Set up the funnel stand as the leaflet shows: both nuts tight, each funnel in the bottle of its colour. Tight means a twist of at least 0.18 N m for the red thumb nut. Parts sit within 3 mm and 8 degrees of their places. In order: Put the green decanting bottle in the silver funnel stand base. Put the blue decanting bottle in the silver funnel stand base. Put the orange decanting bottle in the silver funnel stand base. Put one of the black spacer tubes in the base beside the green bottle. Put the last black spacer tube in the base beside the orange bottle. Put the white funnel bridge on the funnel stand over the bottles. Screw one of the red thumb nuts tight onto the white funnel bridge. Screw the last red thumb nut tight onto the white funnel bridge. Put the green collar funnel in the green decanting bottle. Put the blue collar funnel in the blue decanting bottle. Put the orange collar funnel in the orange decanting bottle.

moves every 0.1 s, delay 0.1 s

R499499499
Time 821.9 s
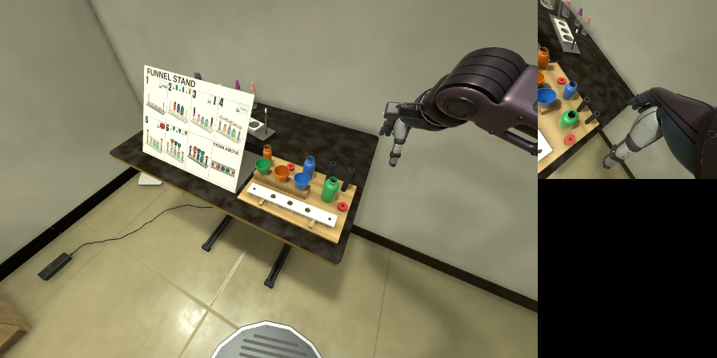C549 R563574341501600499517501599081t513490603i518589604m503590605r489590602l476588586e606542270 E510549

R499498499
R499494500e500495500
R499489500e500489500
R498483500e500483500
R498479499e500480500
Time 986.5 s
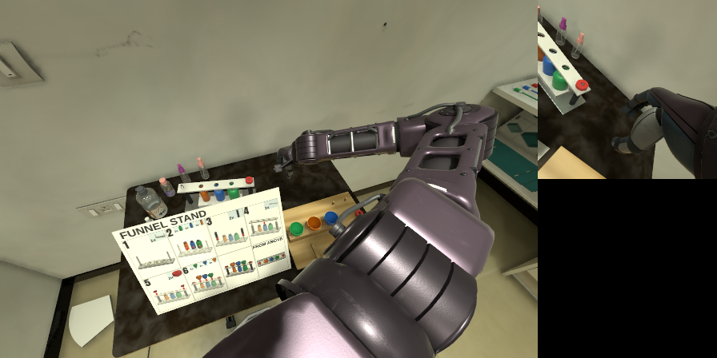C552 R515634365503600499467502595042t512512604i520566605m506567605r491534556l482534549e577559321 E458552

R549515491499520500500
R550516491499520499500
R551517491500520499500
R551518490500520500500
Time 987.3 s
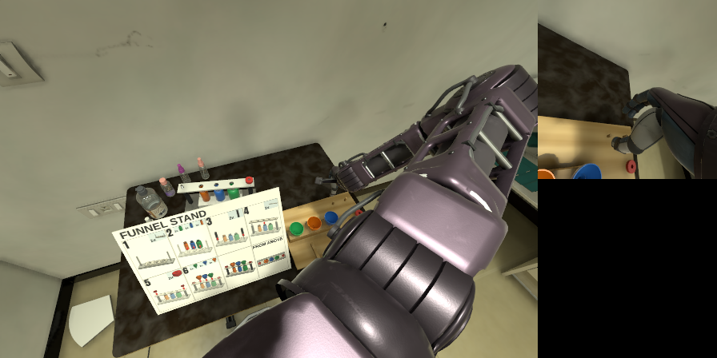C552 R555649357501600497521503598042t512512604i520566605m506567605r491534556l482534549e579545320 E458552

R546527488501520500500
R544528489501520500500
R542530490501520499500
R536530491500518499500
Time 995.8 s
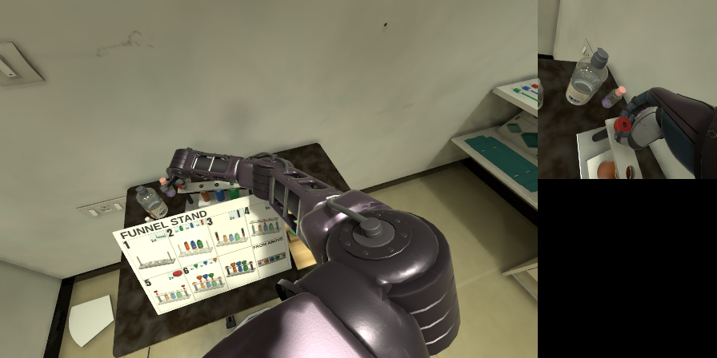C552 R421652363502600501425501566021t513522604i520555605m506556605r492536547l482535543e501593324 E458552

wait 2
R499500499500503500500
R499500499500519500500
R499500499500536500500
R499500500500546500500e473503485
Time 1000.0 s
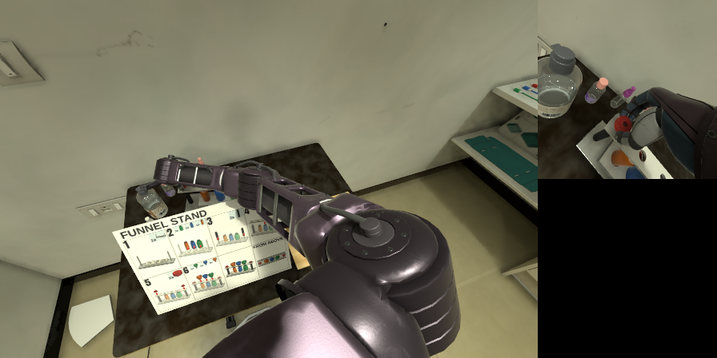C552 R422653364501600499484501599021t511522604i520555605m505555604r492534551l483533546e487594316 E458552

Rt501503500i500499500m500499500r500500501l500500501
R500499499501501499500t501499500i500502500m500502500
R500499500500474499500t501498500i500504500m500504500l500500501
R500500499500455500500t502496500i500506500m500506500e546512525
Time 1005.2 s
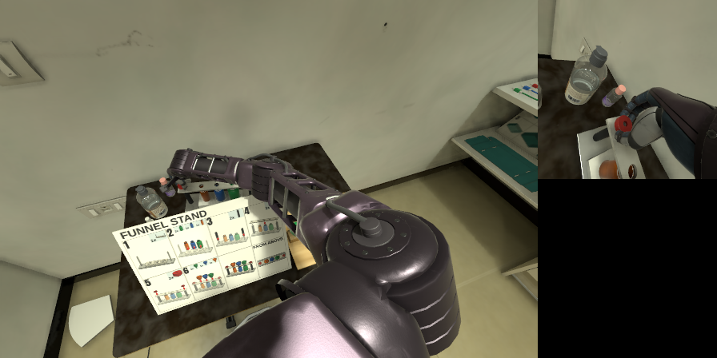C552 R422653363502600500439501579020t512523604i520556604m505555604r492534553l483533548e497595322 E458552

R499499500501556500500t502518495i498492498r500500498l500500498
R499499500501553500500t502515496i499495499m500494498l500500499
R500499500501536499500t501507499i500498500m500498499
R500498499501513499500t501500500i501501500m500501500r500500501l500500501
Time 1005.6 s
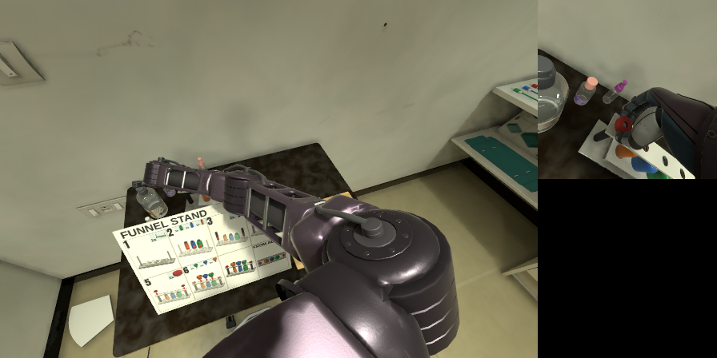C552 R422653364501600499508501600021t510522604i520555605m505555605r492534551l482533546e480591312 E458552

R500499500501484499500t501498500i500503500m500503500
R501499500500461500500t502496500i500505500m500504500e543514523
R502499499500449500500m500504500
R502500498500445500500t502502500i499498500m501497500r500500504l500499503
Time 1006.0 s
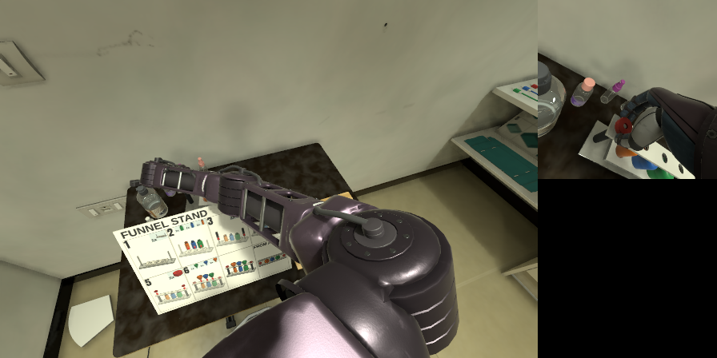C552 R422653364502600500481501598029t511518605i521559605m505559605r492534552l482533547e492595319 E458552

R501500498500444500500t501508499i499497500m501498500r500500503
R500500498500447500500t502515497i499494499m500494499r500500501l500500501
R500499499500461501500t500502500i499500500m500500501r500500501l500500501
R500498500500481501500t500509498i499496499m500496499r500500499l501501500
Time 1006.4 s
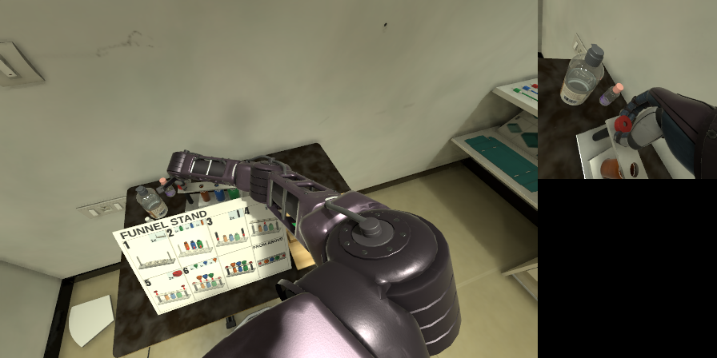C552 R422653363502600501420501560023t513522604i520557605m505557605r492534554l482533549e501593325 E458552

Rt500517495i499491498m500492497r500500498l501501498
Rt500520493i499490497m500491496
Rt500519494r500500498
Rt499517495i499492498m499493498r500500498l500500498
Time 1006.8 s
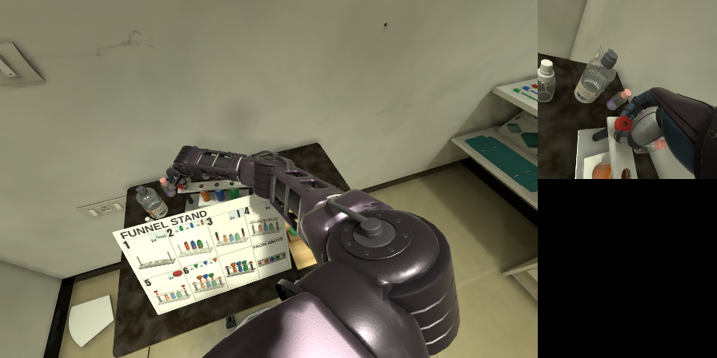C552 R422653363502600501415501553021t514522604i519556605m505556605r492534553l482534548e502593325 E458552

R500499500500502501500t499516496r500500498
R500499500500509500500t499515496i500493499m500494498r500500498l500500498
R500500500500527500500t499513496i500495499m500495498r500500498l500500498
R499500499500545500500t498511497i500496499m500496499r500500498e485507489
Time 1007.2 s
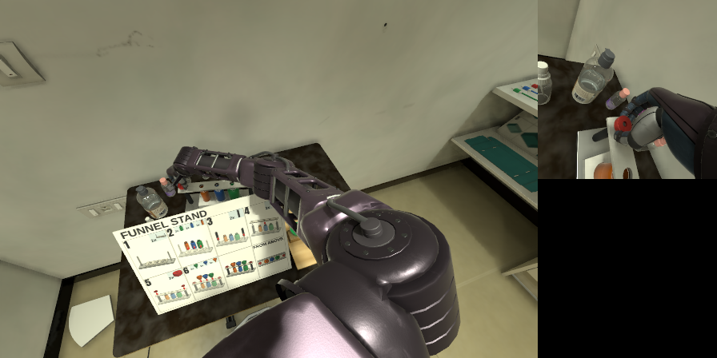C552 R422653364502600501420501560021t513522604i520556605m505556605r492534550l482534545e502593325 E458552

R499499499500554500500t499509498i499497499m500497499r500501498l500501498
R499499500501555500500t501508498
R499499500501555500500i499498499m500497499
R499499499501549499500t502506499i500499500m500498500
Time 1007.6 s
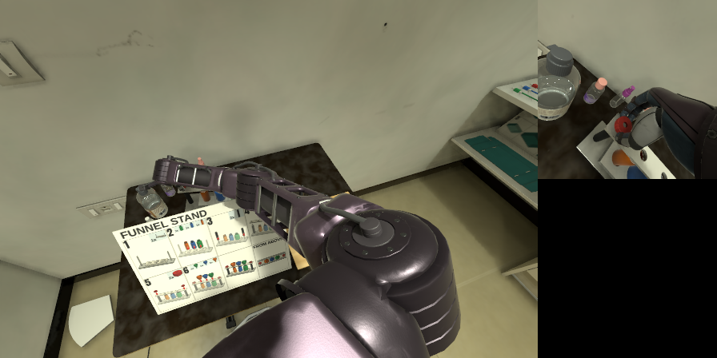C552 R422653364501600499488501599022t510520604i520555605m505555605r492534548l482535543e488594316 E458552

R499499498501529499500t501503500i501500500m500499500
R500499498500505499500t501500500i500502500m500502500
R500499499500477500500t501497500i500504500m500504500
R501499499500457500500t501495500i500506500m500505500r500500501l500499501e546514525
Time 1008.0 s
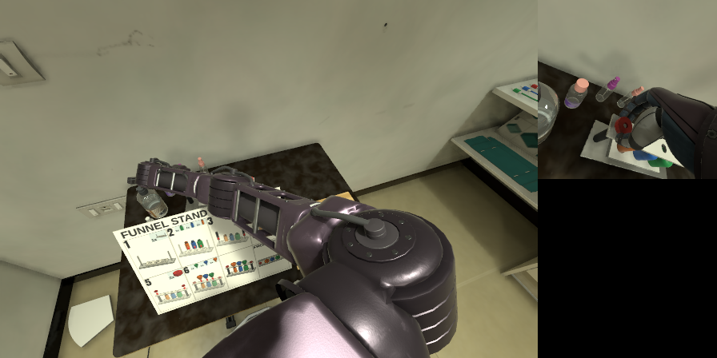C552 R422653364501600499508501600024t510520604i520556605m505557605r492534548l482535543e481591312 E458552

R502499499500447500500t502496500i500505500m500505500l500498502
R501500498500444500500t502502500i499500500m500499500r500499507l500498507
R500500498500445500500t502510499i499496500m500495499l501499505
R500500498500449500500t501505500i500498500m500497500l501500504
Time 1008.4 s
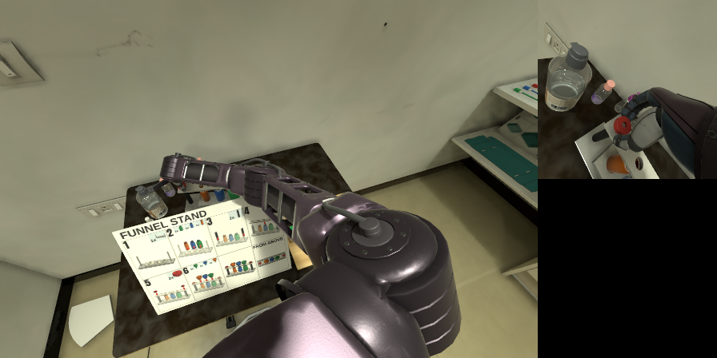C552 R421653364502600500441501581030t512517604i520560605m505560605r492533552l482532548e497595321 E458552

R500498499500468501500t500501500i500497500m500497500
R500498500500491501500t500508498m500497499l500501500
R500499499499518501500t501517495i499494498m500493497r500500498l500500498
R500500499500540500500t502523492i499491497m500491496e489506490
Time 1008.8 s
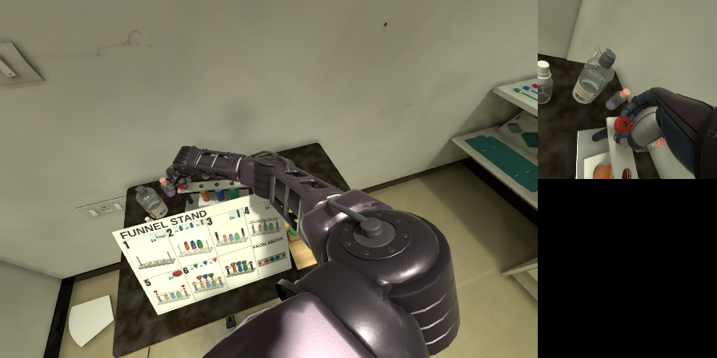C552 R422653363502600500421501562022t512522604i520557605m505556604r492533555l482533549e501593324 E458552

R499499499500553500500t502521493r500500497l501500498
R499499500501556500500t503521493i499490497m499491497l501500498
R499499500501554500500i498491498r500500498
R499499500501551500500t503518494i499492498m500493498
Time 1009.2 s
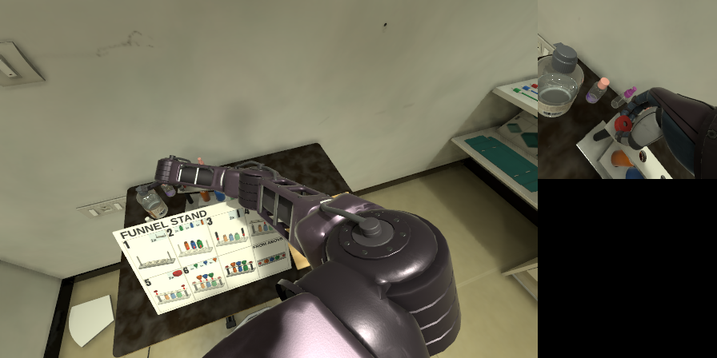C552 R422653364501600499482501598020t512522604i520555604m505555604r492533552l483533547e489595317 E458552

R499499499501536499500t501509498i499497499m500497499
R499499499501516499500t500501500i500501500m501501500r500500501l500500501
R499499499501490500500t501498500i500503500m500503500
R500499499500465500500t501496500i501505500m500504500e540514522
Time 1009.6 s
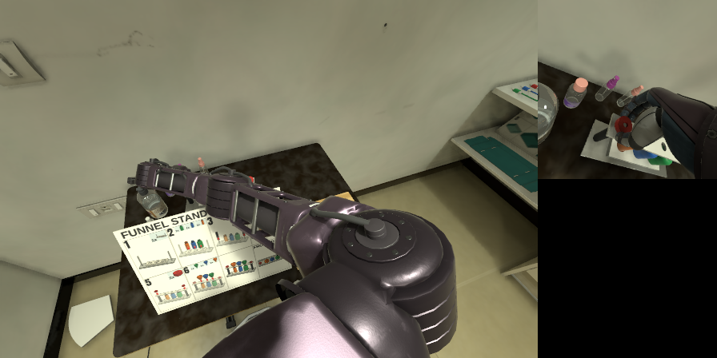C552 R422653364501600499508501600024t510520604i520557604m505557604r492533552l483533547e482592313 E458552

R501499499500450500500i500503500
R502500499500445500500t501500500i500501501m500501501r500500502l500500501
R501500498500445500500t501501500i500497501m500497501r499500503l500500503
R500499498500446500500
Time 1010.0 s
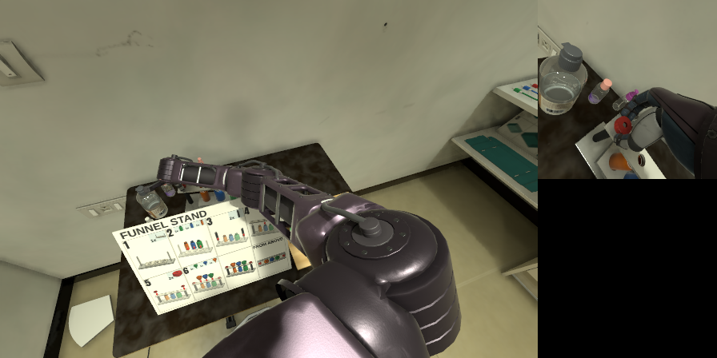C552 R422653363502600500441501581028t512519604i520559605m505559605r492533554l483533549e498595322 E458552

R500499499500458501500t501502500i500499500m500499500
R500498500t501510498i499497499m500497498r500501499l500500499
R500499499500504500500t502519496i499493498m500493497r500500498l500500498
R500499498500530500500t502524492i499489497m500490496r500500497
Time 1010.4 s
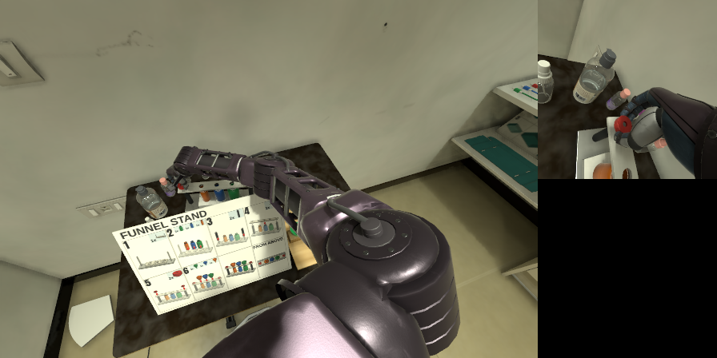C552 R422653363501600501416501555023t513521604i520557605m505556604r491534555l482533549e502593325 E458552

R499499498500548500500t502522493l501500498e483507487
R499499499500555500500t502520493r500500498l501501498
R498499500501555500500t503518495m499491498r500500498
R499499500501553500500t503515495i498493498m499493498r500500498l500500498
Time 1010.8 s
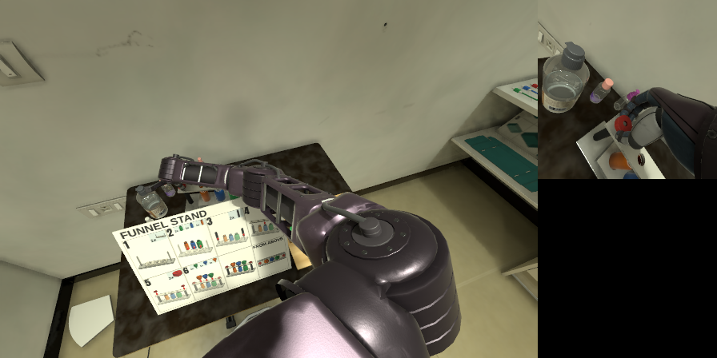C552 R422653363502600499464502593020t511523604i521556605m505556604r492533552l483533547e496595321 E458552

R499499499501546500500t503510497i499496499m500496499l500500499
R500499499501527500500t501504499i500499500m501499499r500500501l500500501
R500499499501504499500t500499500i501502500m501502500
R500499499500477500500t500498500i500504500m500504500
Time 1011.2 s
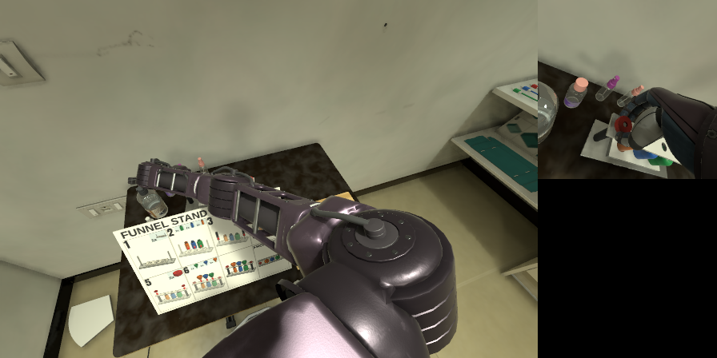C552 R422653364501600499513501599022t511521604i521556605m505556605r492533551l482533546e481591312 E458552

R500499499500457500500t501495500i500506500m500505500e545513524
R501499499500447500500t502495500m500506500r500500502l500500501
R501500499500444500500t502501500i499498500m500499500r500500504l500499503
R501500499500445500500t501509499m500496500r500500503
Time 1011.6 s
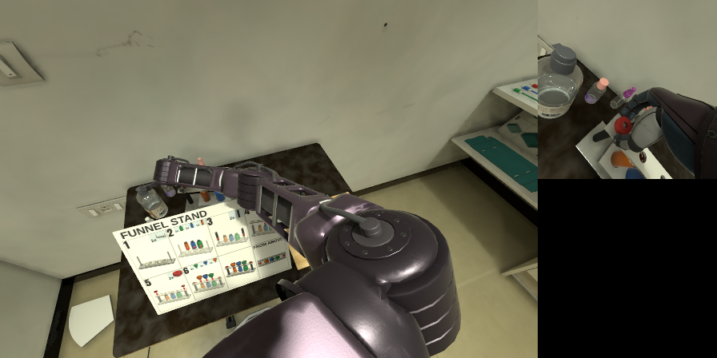C552 R422653363502600500449501586032t512517604i521561605m505562605r492533554l482533548e497595321 E458552

R500499499500449501500t500505500m500497500
R500498500500467501500t500503500i500497500m500496500
Rt500507499r500501499l500501499
Rt501516495i499493498m500494498r500500498l501500498
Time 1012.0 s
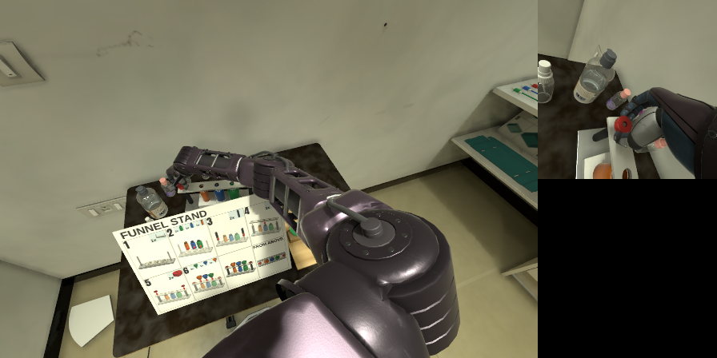C552 R421653363502600501415501553024t513520604i520557605m505557605r492533555l482532550e501593325 E458552

R500499499t502522492i498490497m500492496r500500497l501500498
Rt501520493i499492497m500493497l501500498
Rt501519494i499490497m499492497r500500498l501500498
R499499499500503500500i499491498r500500498l500500498
R500499499500515500500t501518495m500493498r500500498l500500498
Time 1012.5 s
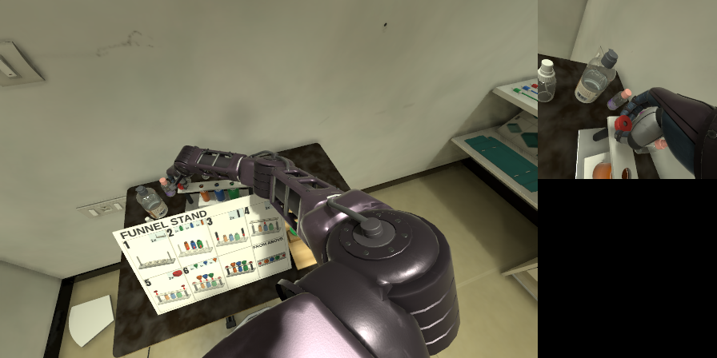C552 R422653363501600501415501553020t513523604i520556605m505556604r492533552l483533547e502593325 E458552

R500499499500534500500t501516495i499493498m500494498r500500498l500500498
R500499499500549500500t501514496i499493498m500495498r500500498e483507487
R499499499501555500500t501511497i499495499m500496499r500501498l500501498
R499499499501555500500t501510498
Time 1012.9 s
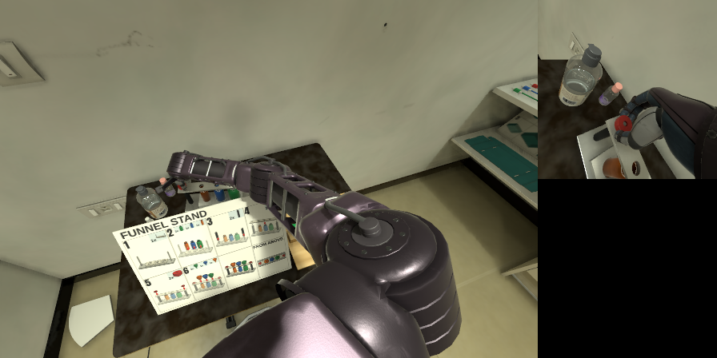C552 R422653363501600499449501586021t512523604i521556605m505556604r492533549l482533545e496595320 E458552

R499499499501555500500t501510498m500497499
R499499499501544499500t501506499i499498500m500498500
Rt501501500i500501500m500500499l500500501
R500499499500495499500t501499500i500503500m500502500r500499501
